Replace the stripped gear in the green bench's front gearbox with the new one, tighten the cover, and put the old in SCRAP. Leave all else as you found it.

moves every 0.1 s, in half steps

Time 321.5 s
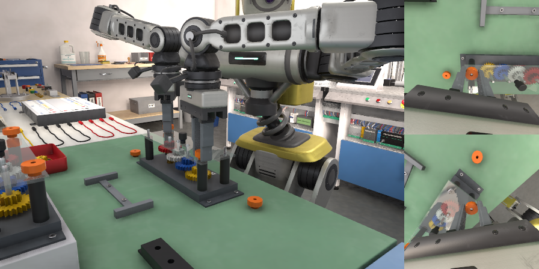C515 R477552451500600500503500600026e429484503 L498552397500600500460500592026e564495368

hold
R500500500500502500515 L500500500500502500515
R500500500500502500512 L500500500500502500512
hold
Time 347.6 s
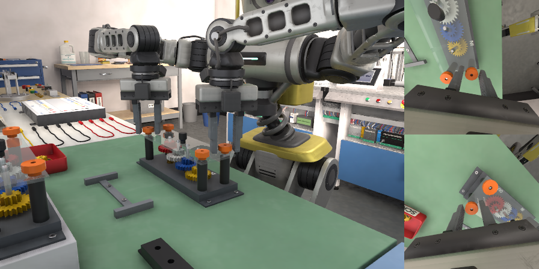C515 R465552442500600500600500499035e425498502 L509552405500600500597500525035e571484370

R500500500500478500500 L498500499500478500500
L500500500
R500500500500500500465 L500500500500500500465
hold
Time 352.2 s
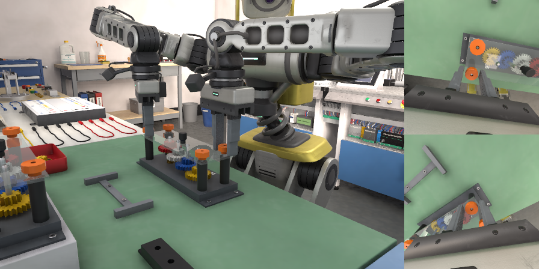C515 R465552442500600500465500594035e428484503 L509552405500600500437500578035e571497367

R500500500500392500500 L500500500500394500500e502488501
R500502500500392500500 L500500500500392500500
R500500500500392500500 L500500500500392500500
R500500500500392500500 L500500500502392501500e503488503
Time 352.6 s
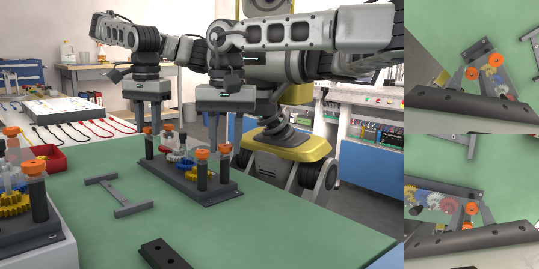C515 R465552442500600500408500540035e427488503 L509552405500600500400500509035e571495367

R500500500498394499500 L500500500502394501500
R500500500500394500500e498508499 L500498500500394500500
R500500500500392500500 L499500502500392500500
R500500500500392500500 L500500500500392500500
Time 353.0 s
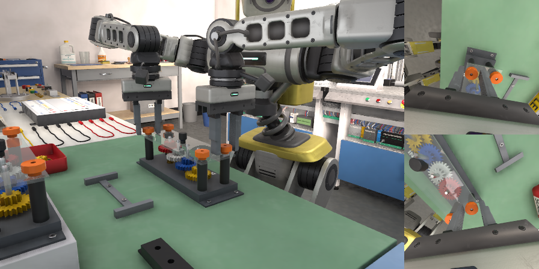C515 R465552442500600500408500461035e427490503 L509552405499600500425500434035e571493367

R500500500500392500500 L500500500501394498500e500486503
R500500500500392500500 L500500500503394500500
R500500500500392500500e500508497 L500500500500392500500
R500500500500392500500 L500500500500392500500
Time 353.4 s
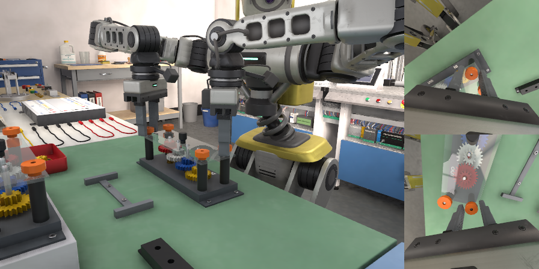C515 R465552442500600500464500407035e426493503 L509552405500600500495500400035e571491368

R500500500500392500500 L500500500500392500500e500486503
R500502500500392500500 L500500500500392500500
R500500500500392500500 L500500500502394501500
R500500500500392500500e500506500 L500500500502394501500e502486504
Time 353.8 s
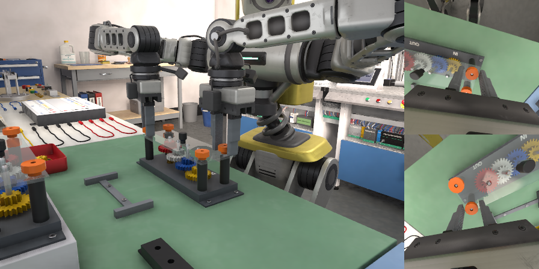C515 R465552442500600500534500406035e425496503 L509552405500600500560500420035e571488369

R500500500500394500500 L501500498500392500500
R500500500500400500500 L500500500500400500500
R500500500500436500500 L500500500500438500500
L500500500500478500500
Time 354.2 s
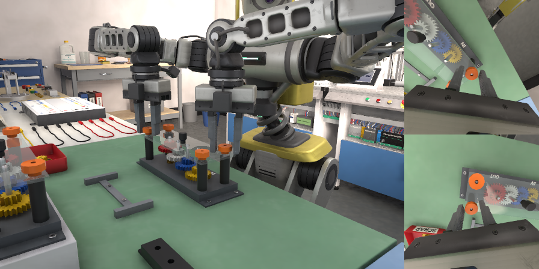C515 R465552442500600500585500448035e425497503 L509552405500600500597500476035e571486369

hold
R500500500502500501465 L500500500500500500465
hold
R500500500500500500500
hold
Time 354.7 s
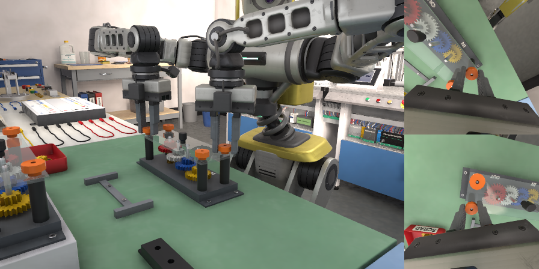C515 R465552443500600500586500448026e425497503 L509552405500600500597500477026e571486369

hold
hold
R500500500500546500500 L500500500500542500500e503498500
R500500500500590500500 L500500500500586500500
R500500500500608500500e503486500 L500500500500602500500
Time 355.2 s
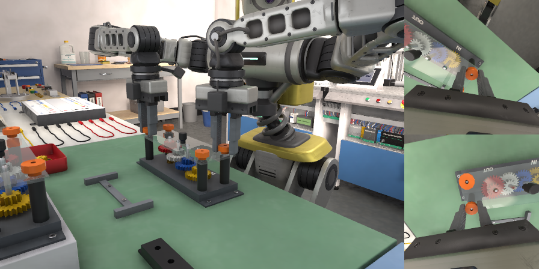C515 R465552443500600500564500423026e425497502 L509552405500600500585500448026e571486369

R500500500500608500500 L500500500500602500500
R500500500500608500500 L500500500500602500500
R500500500500608500500 L500500500500604500500
R500500500500608500500e503486500 L500500500500604500500e498508499
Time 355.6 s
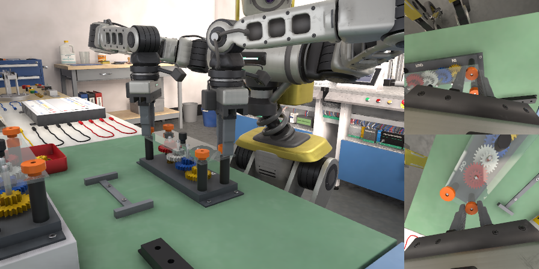C515 R465552443500600500489500401026e426494503 L509552405500600500525500403026e571490368

R500500500500608500500 L500500500500602500500
R500500500500608500500 L500500500500602500500
R500500500500610500500e504488498 L500500500500604500500
R500500500500610500500 L500500500499604502500
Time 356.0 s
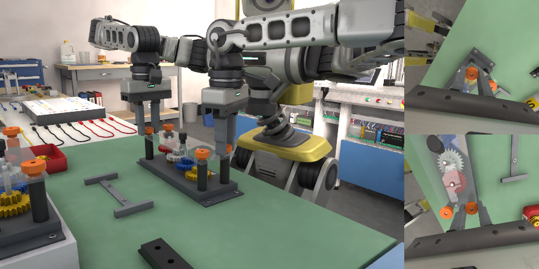C515 R465552442500600500414500448026e426492503 L509552405500600501442501418026e571492368

R500500500500608500500 L500500500499602502500e500504500
R500500500500608500500 L500500500499602502500
R500500500500608500500e504484501 L500500500499604502500
R500500500500608500500 L500500500499604502500
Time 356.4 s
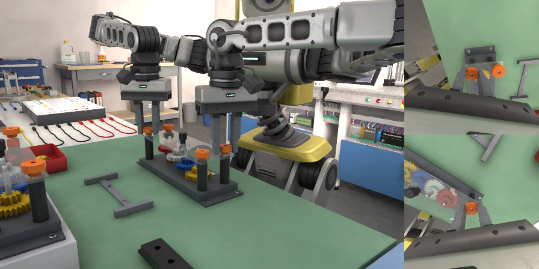C515 R465552442500600500403500526026e427489503 L509552405500600501402500481026e571494367

R500500500500608500500 L500500500499602502500
R500500500500610500500 L500500500499602502500e497506500
R500500500500610500500 L500500500499602502500
R500500500500608500500e507482498 L498500499499604502500
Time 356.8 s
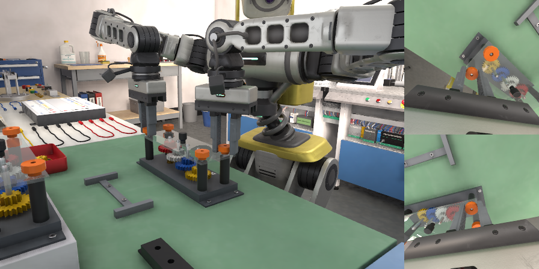C515 R465552442500600500453500588026e428486503 L509552405501600501416500555026e571496367

R500500500500606500500 L498500499499602502500
R500500500500594500500 L498500499499590502500
R500500500500580500500 L500500500499576502500e504502498
R500500500500562500500 L500500500499558502500
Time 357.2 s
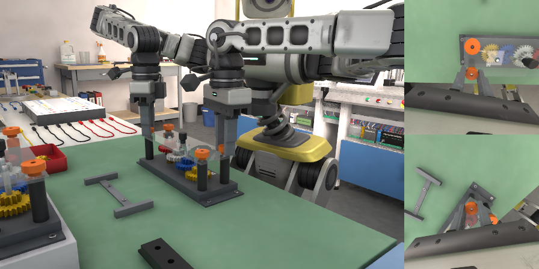C515 R465552442500600500516500599026e429483503 L509552405500600500464500593026e570498367

R500500500500546500500 L500500500500542500500
R500500500500526500500 L500500500500524500500
L500500500500510500500
hold
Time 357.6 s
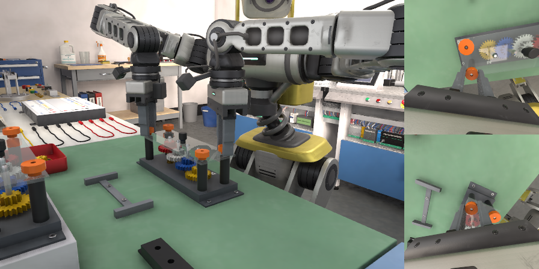C515 R465552442500600500530500595026e429483503 L509552405500600500477500597026e571498367

hold
R500500500500502500514 L500500500500502500515
R500500500500502500512 L500500500500502500512
hold
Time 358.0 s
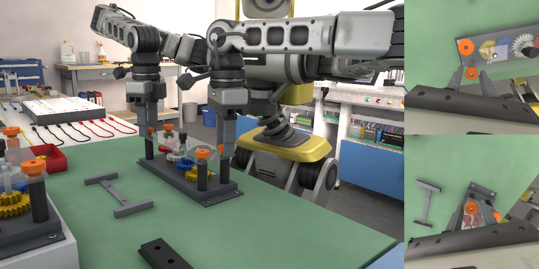C515 R465552442500600500531500595038e429483503 L509552405500600500477500597038e571498367

hold
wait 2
R500482500 L500480500
R502462501500498500540 L500458500500500500540
R504438511500488500540e509470521 L501434498500494500540
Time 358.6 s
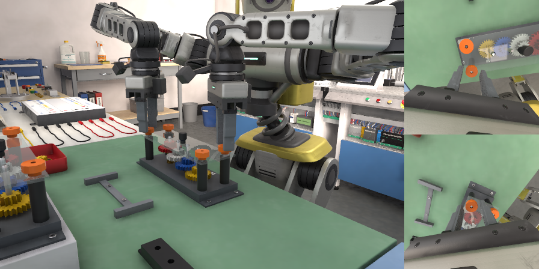C515 R465549442500600500531500595038e429481504 L509549405500600500478500598038e571496367

R509422526500478500540 L505422497500488500540
R517420545500472500533 L519422490500478500540e522460508
R522428561500472500500 L531432482500468500532e539466507
R524438570500470500500 L543442474500464500500e550478506
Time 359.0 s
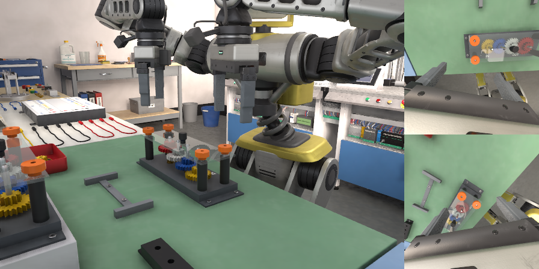C515 R469532452500600499512501599110e431475513 L513532403499600500463500593110e576489368

R526450572503468500500 L547452472500464500500e556486505
R522468558503470500500 L538468477501466498500
R515486538500474500500 L524484484501472498500
R504498519500484500500 L512496492500484500500
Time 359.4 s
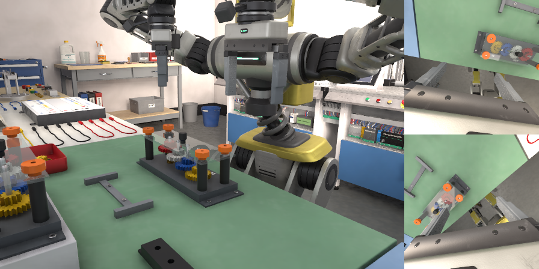C515 R473524464500600499490501600110e431474523 L521524398500600501441499581110e585487369

R502500507 L504500498498494499500
hold
hold
hold
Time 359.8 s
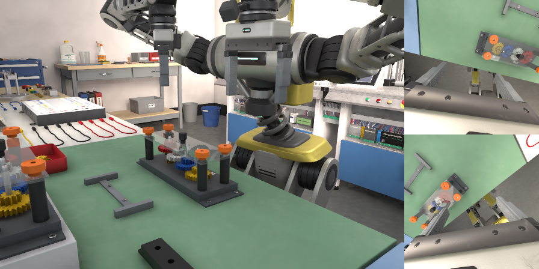C515 R474524465500600500488500599110e431474523 L522524398500600500439500579110e586487369

hold
hold
hold
hold
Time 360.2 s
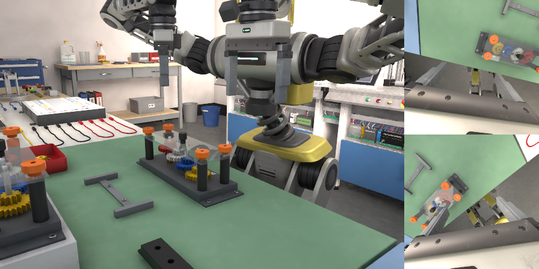C515 R474524465500600500488500599110e431474523 L522524398500600500439500579110e585487369

hold
hold
hold
hold
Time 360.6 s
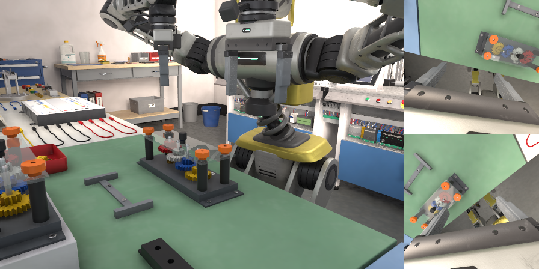C515 R474524465500600500488500599110e431474523 L522524398500600500439500579110e585487369

done
